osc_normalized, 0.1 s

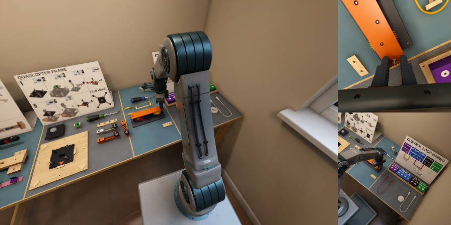R 548 8 75, 1 0 -100, 96 -29 1, 18. Base. Camera -2 127 644, 63 -20 -75, -29 -96 0

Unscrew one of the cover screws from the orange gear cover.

[0.000, 0.000, 0.000, 0.007, 0.000, -0.313, 0.68, 0.000, 0.000, 0.000]
